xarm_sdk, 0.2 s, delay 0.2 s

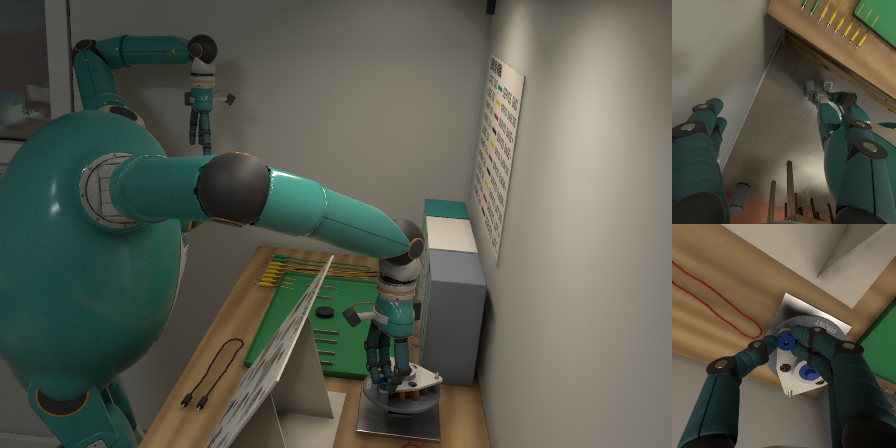R 409 -469 101, 0 -1 -100, -6 100 -1, 13, tips 0 -15 146, 12 15 146, -12 15 146. L 253 375 299, 0 0 -100, 0 -100 0, 126, tips 0 75 145, 12 -74 147, -12 -74 147. Base. Camera -51 -1385 691, 34 89 -31, 94 -34 7
right.set_servo_cartesian([409.0, -469.0, 101.1, -179.7, 0.0, -176.8])
right.set_gripper_position(91)
right.move_thumb(0.0, -15.2, 146.2)
right.move_index(11.5, 15.5, 146.5)
right.move_middle(-11.5, 15.2, 146.4)
left.set_servo_cartesian([252.7, 375.2, 298.7, -179.8, -0.1, 0.0])
left.set_gripper_position(850)
left.move_thumb(0.0, 75.1, 145.4)
left.move_index(11.5, -74.0, 146.6)
left.move_middle(-11.5, -74.0, 146.6)
base.move(0.0, 0.0, 0.0)

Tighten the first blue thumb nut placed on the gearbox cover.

right.set_servo_cartesian([410.8, -467.4, 101.3, -179.7, 0.1, -129.1])
right.set_gripper_position(167)
right.move_thumb(0.0, -22.2, 145.4)
right.move_index(11.5, 22.3, 146.6)
right.move_middle(-11.5, 20.6, 146.4)
left.set_servo_cartesian([252.6, 375.6, 298.6, -179.9, -0.1, 0.0])
base.move(0.0, -0.1, 0.0)
